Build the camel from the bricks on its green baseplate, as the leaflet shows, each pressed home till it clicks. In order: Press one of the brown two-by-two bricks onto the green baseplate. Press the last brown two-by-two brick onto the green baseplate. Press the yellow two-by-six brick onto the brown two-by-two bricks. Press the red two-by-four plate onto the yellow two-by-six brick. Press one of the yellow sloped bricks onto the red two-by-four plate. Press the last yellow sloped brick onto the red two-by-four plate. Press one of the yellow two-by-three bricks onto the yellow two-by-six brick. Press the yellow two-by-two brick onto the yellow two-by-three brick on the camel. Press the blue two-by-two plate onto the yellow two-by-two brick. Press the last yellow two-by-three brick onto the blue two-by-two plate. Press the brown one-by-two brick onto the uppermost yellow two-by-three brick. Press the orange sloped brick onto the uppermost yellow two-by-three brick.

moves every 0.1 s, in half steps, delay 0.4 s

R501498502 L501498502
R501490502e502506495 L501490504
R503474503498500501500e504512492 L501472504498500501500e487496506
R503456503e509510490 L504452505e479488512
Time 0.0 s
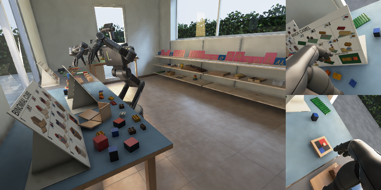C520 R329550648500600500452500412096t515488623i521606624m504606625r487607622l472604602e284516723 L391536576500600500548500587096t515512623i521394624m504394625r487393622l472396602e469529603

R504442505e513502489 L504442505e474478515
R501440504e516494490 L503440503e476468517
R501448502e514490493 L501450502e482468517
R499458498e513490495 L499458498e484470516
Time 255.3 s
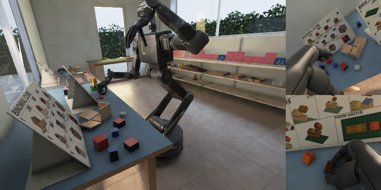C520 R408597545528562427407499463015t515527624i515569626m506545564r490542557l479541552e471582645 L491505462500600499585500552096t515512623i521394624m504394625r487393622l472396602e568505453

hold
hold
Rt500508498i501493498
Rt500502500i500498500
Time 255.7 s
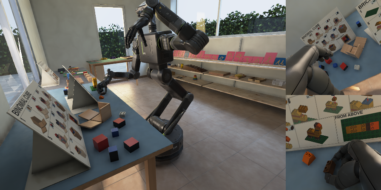C520 R408597545528562427407499463015t516527625i515569625m506545563r490543556l478542551e471582645 L491505462500600499585500552096t515512623i521394624m504394625r487393622l472396602e568505453

Rt500499500i500501500
Rt500498500i500501500
Rt500498500i500502500
Rt500498500i500502500
R501500502t500493500i500506500m500499503r500499502l500499502
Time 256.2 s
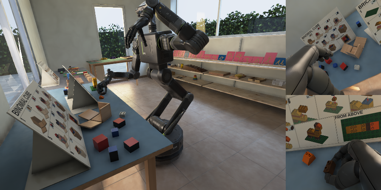C520 R408597545528562427407499463016t515526625i515570626m506545563r490543556l478542551e471582645 L491505462500600499585500552096t515512623i521394624m504394625r487393622l472396602e568505453

Rt500493500i500505500m500499506l500498504
Rm500500506r500498506
Rm500500506r500499504l500498508
Rm500500505
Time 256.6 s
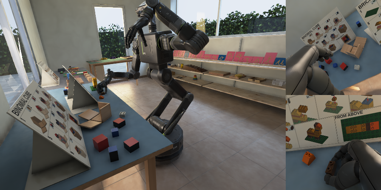C520 R408597545528562427407499463021t515523625i515573626m506545564r490543557l478541551e471582645 L491505462500600499585500552096t515512623i521394624m504394625r487393622l472396602e568505453

Rm500499504r500500502l500500507
R498498501r500500502l500501505
R497486499m500500501r500500502
R496470499r500500502
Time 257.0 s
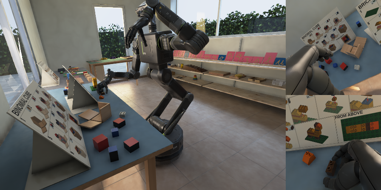C520 R408597545528562427407499463027t515517625i515576625m506544572r490541562l479538559e471582645 L491505462500600499585500552096t515512623i521394624m504394625r487393622l472396602e568505453

R496454499
R497448503501496504500r500499501l500501498
R499452503507484521500
R500460500514470540500
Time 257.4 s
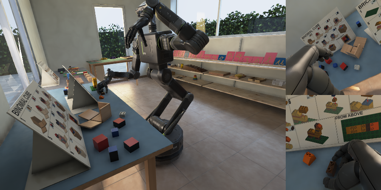C520 R408595545528562427407499463027t515517625i515576626m506543574r490541565l478539564e471582645 L491505462500600499585500552096t515512623i521394624m504394625r487393622l472396602e568505453

R501472496518458553500l500500499
R502480495519450557500
R502484495521444554500
R503486497522440552500l501499499
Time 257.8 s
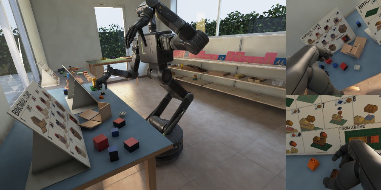C520 R408586545527569433412490454028t515517625i515577626m506543574r490540566l478540562e465580647 L491505462500600499585500552096t515512623i521394624m504394625r487393622l472396602e568505453

R501486496522436547500
R501488496526434544500
R500490494526432540500l500500499e426454470
R504490492529432535500e434458455
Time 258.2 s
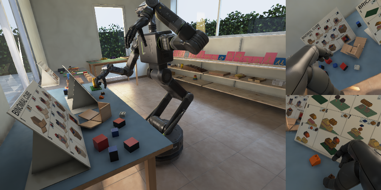C520 R408584544519586453442471424028t515517625i515577626m506543574r490540566l478540561e449572651 L490505462500600499585500552096t515512623i521394624m504394625r487393622l472396602e568505453

R504492492529430530500
R504494494532430527500
R501500496528440520500
R501504496523454513500
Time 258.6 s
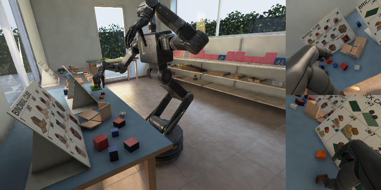C520 R408583544510597476489477403028t515517625i515577626m506543574r490540566l479539560e435562647 L490505462500600499585500552096t515512623i521394624m504394625r487393622l472396602e568505453

R500512500513476506500
R503516501505490502500
hold
R501504502
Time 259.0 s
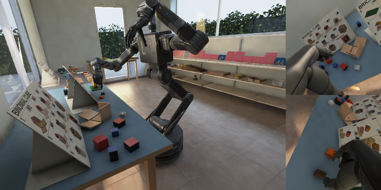C520 R408583544501600498531498405028t515517625i515577626m506543574r490540566l479539560e425554636 L490505461500600499585500552096t515512623i521394624m504394625r487393622l472396602e568505453

hold
hold
hold
Rt500499500i500502500m500500501
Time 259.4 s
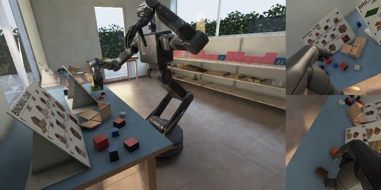C520 R408585544500600500535500406028t515517625i515577626m506543574r490540566l479539560e425554634 L490505462500600499585500552096t515512623i521394624m504394625r487393622l472396602e568505453

Rt500492501i502510502m499501514
Rt500482501i504517501m498514535
Rt500475499i505523499m499545547
Rt500479497i506519497m501554534
Ri505511498m502546514
Rm501524501
hold
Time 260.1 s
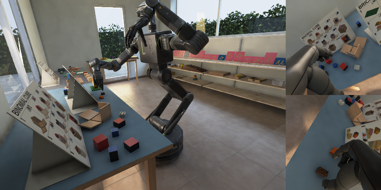C520 R408585544500600500535500406051t515504626i518591627m505550601r490540566l479539560e425554634 L490505461500600499585500552096t515512623i521394624m504394625r487393622l472396602e568505453

hold
hold
hold
hold
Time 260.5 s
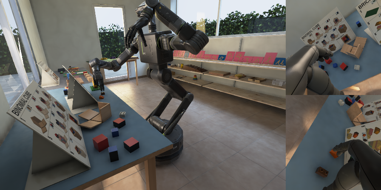C520 R408585544500600500535500406096t515488623i523605624m506604625r490540566l479539560e425554634 L490505461500600499585500552096t515512623i521394624m504394625r487393622l472396602e568505453

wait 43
R501500504t500511501i500491501m500494500
R501502504500502500500t500516501i500485501m500488500
R501504504t500516501i500486500m500487500
R501506504t500514500i500488500m500487500
R499512504t500514500i500488500m500488500
R499518504t500513500i500487500m500488500
R499526504500502500500t500511500i500488500m500488500
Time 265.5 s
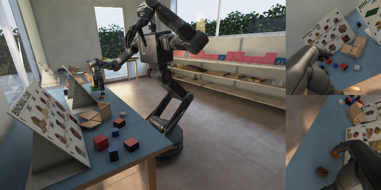C520 R409586544500600500534500406079t515501624i523593625m506597625r490540566l479539560e425555635 L490505461500600499585500552096t515512623i521394624m504394625r487393622l472396602e568505453

R501532504t500509500i500490500m500488500
R503532501t500502500i500495500m500490500
R502528499t500502500i500497500m500495500
R500520500t500498500i501500500m501500500
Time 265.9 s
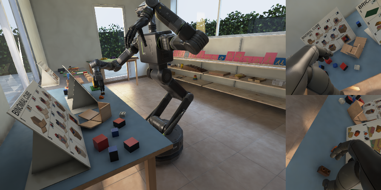C520 R408589544500600500534500406048t515517624i523578625m506581625r490540566l479539560e426556636 L490505461500600499585500552096t515512623i521394624m504394625r487393622l472396602e568505453

R499512503t500504500i500497500m500499500l500500499
Rt500501500i500499500l501500500
R501500502t500503500i500499500
Rt500508498i500496499m500496499r500500498l500500499
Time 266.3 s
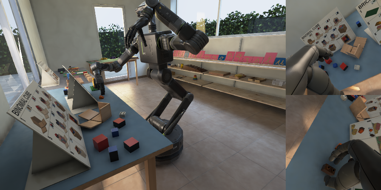C520 R409595544500600500533500406033t515522624i523570625m506571625r490540566l479539560e428558636 L490505461500600499585500552096t515512623i521394624m504394625r487393622l472396602e568505453

Rt500501500i500501500m500499500r500500501l499500500
Ri500501500r500500501l500500501
Rm500502501l500500501
hold
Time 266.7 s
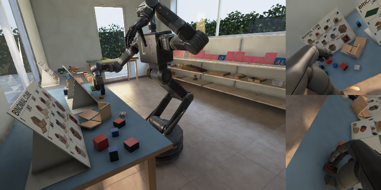C520 R409596544500600500533500406030t515524624i524569625m506570625r490540566l479539559e428558636 L490505461500600499585500552096t515512623i521394624m504394625r487393622l472396602e568505453

hold
R503498501
hold
R501498502
hold
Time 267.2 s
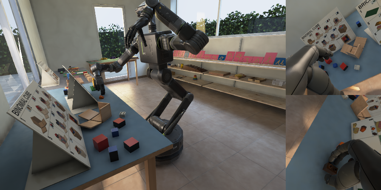C520 R409596544500600500533500406029t515525624i524569625m506569626r490540566l478539560e428558636 L490505461500600499585500552096t515512623i521394624m504394625r487393622l472396602e568505453

hold
R499500503
R496502501
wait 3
Rt500503500i500498500m500497500
Rt500505500i500496500m500495500
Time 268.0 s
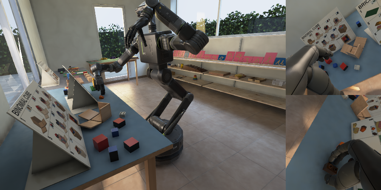C520 R408596544500600500533500406029t515525624i524569625m506569626r490540566l478539560e428558635 L490505461500600499585500552096t515512623i521394624m504394625r487393622l472396602e568505453

Rt500505500m500494500
Rt500504500i500496500m500494500
Rt500504500i500496500m500494500
Rt500504500i500496500m500494500
Rt500504500i500496500m500494499
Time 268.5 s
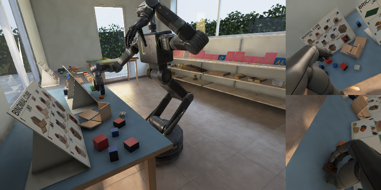C520 R408596544500600500533500406021t515529624i524566625m506565626r490540566l478539560e428558635 L490505461500600499585500552096t515512623i521394624m504394625r487393622l472396602e568505453

Rt499499500i500496500m500499499
R501496502i500497500
R501486502t500511497i499497499m500495498r500500499l501500499
R499472504t502522493i499494497m500490496r500500497l501500497
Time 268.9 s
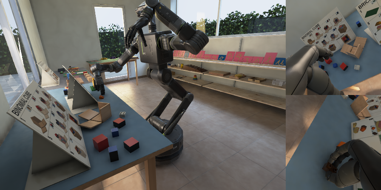C520 R408596544500600500533500406013t516532625i524561625m506559626r490540566l478539560e428558635 L490505461500600499585500552096t515512623i521394624m504394625r487393622l472396602e568505453

R490456520498498501500t504528489i498490496m499487494
R478446539t503525490i498489496m499486494r500500497l501500497
R460436562500496500500r500500497l500500498
R449428574r500500497l500500498
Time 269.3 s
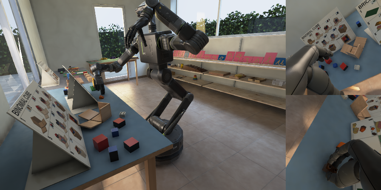C520 R408594544500600500533500406011t515533624i524560625m506559625r490540565l479539559e427557635 L490505461500600499585500552096t515512623i521394624m504394625r487393622l472396602e568505453

R444424585500496500500m499486493r500500497l500500498
R445426586500494500500
R441426592500494500500r500501497l500501498
R438430597499494498500
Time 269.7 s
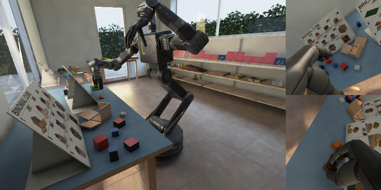C520 R402582554499600500535500406010t516534624i523560625m506558626r490540561l479539555e424552642 L490505461500600499585500552096t515512623i521394624m504394625r487393622l472396602e568505453

R434438603
R437452600500494500500r499501498l500501498
R447476586
R462502564502496499500
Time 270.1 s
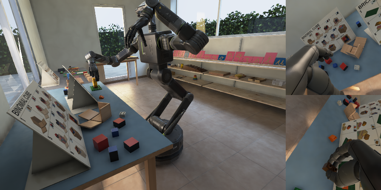C520 R391568572499600499539500408010t516534624i523560625m506558626r491540558l479540553e421543652 L490505462500600499585500552096t515512623i521394624m504394625r487393622l472396602e568505453

R479520537r500502499l500501499
R493526515
R499518504
hold
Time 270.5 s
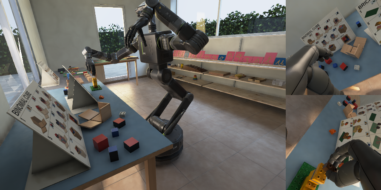C520 R380563589499600499541499409010t516534624i523560625m506558626r490541556l478541551e421537658 L490505462500600499585500552096t515512623i521394624m504394625r487393622l472396602e568505453

hold
R502498499
hold
hold
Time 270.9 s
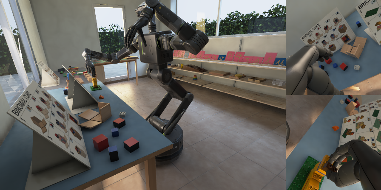C520 R379567591500600499542500409010t516534624i523560625m506558626r490543556l478542550e421538659 L490505462500600499585500552096t515512623i521394624m504394625r487393622l472396602e568505453

hold
R502498499
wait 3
R500498500498496501500
R502498499496492499500
R502498499494488500500
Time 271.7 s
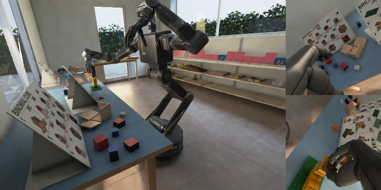C520 R379567591500600500542500409010t516534624i523560625m506558626r490543556l478542550e421538659 L490505462500600499585500552096t515512623i521394624m504394625r487393622l472396602e568505453

R502498499494484500500
R502502499494486500500
R502506499
R503510501
R501510502
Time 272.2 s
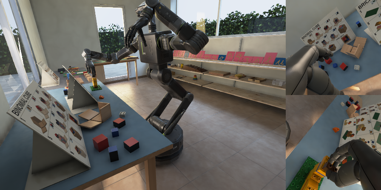C520 R379567590500600497547497412010t516534624i523560625m506558626r490543556l478542550e421539658 L490505462500600499585500552096t515512623i521394624m504394625r487393622l472396602e568505453

R501510502
R500512500
R500516500t501523491
R501520502
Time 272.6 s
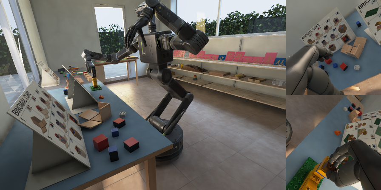C520 R380568590500600494551495414010t516534624i523560625m506558626r490543556l478542550e421539657 L490505462500600499585500552096t515512623i521394624m504394625r487393622l472396602e568505453

R501524502
R498500501500500500500
Rt502524490m499487494
hold
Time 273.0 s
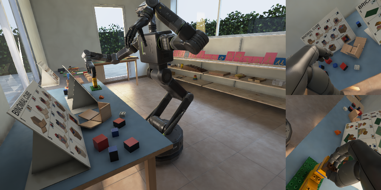C520 R380569590500600494551495414010t516534624i523560625m506558626r490543556l478542550e421539657 L491505462500600499585500552096t515512623i521394624m504394625r487393622l472396602e568505453

hold
hold
hold
R501500502
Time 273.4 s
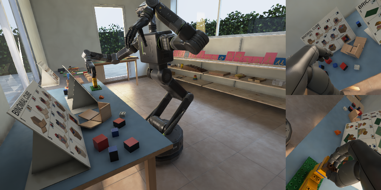C520 R379568590500600494551495414010t516534624i523560625m506558626r490543556l478542550e421539657 L490505462500600499585500552096t515512623i521394624m504394625r487393622l472396602e568505453

R501496502
hold
R501496504
R501500504
R503506501
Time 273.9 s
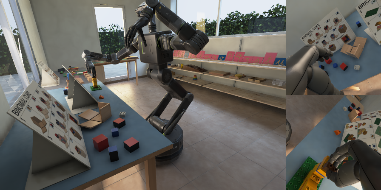C520 R379568590500600494551495414010t516534624i523560625m506558626r490543556l478542550e421539657 L490505462500600499585500552096t515512623i521394624m504394625r487393622l472396602e568505453

R502510499
R502514499
R500518500
R501522502
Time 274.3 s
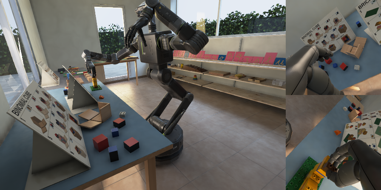C520 R379568590500600494551495414010t516534624i523560625m506558626r490543556l478542550e422539658 L490505462500600499585500552096t515512623i521394624m504394625r487393622l472396602e568505453

R501528502
R498500501500500500500
hold
hold
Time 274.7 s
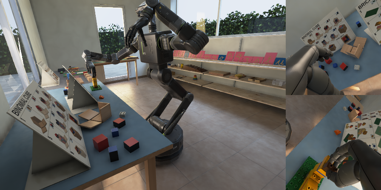C520 R379569590499600493551495414010t516534624i523560625m506558626r490543556l478542550e422540658 L491504462500600499585500552096t515512623i521394624m504394625r487393622l472396602e568505453

hold
hold
R500500500
R500498500
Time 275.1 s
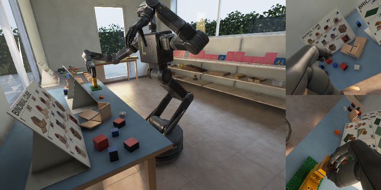C520 R379569590499600493551495414010t516534624i523560625m506558626r490543556l478542550e422540658 L490505462500600499585500552096t515512623i521394624m504394625r487393622l472396602e568505453

R500494500
R503494501
R503496501
R503504501
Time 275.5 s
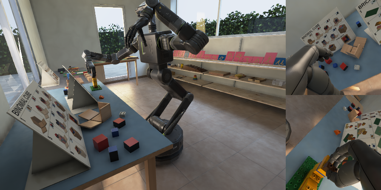C520 R379568590499600493551495414010t516534624i523560625m506558626r490543556l478542550e422540658 L490505462500600499585500552096t515512623i521394624m504394625r487393622l472396602e568505453

R503508501
R503510501
R503512501
R500516500
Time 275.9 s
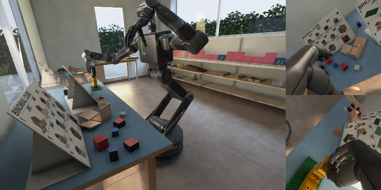C520 R379568590499600493551495414010t516534624i523560625m506558626r490543556l478542550e422540658 L490505462500600499585500552096t515512623i521394624m504394625r487393622l472396602e568505453

R500520500
R501522502
R498500501500500500500
hold
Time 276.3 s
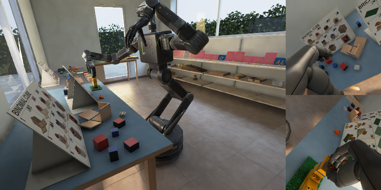C520 R379569590499600493551494414010t516534624i523560625m506558625r490543556l478542550e422540658 L490505462500600499585500552096t515512623i521394624m504394625r487393622l472396602e568505453

hold
hold
hold
hold
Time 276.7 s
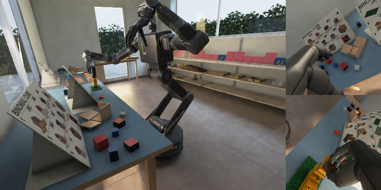C520 R379568590498600492551494414010t516534624i523560625m506558626r490543556l478542550e422540658 L491505462500600499585500552096t515512623i521394624m504394625r487393622l472396602e568505453

R500504500
R500506500
hold
hold
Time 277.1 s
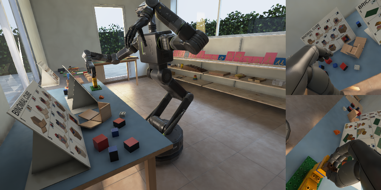C520 R379569590498600492551494414010t516534624i523560625m506558626r490543556l478542550e422540658 L490505462500600499585500552096t515512623i521394624m504394625r487393622l472396602e568505453

hold
R498502501
hold
R501502502
R503500503
hold
R502500499
R501498497
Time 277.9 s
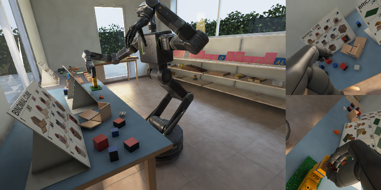C520 R379569590498600492551494414010t516534624i523560625m506558626r490543556l478542550e422540658 L490505462500600499585500552096t515512623i521394624m504394625r487393622l472396602e568505453

R502500499
R502504499
hold
hold
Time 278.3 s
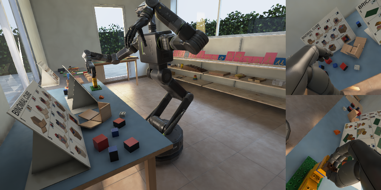C520 R379568590498600492551494414010t516534624i523560625m506558626r490543556l478542550e422540658 L490505462500600499585500552096t515512623i521394624m504394625r487393622l472396602e568505453

R502506499
R500504500
R499502498
hold
R497500499
R496500501
hold
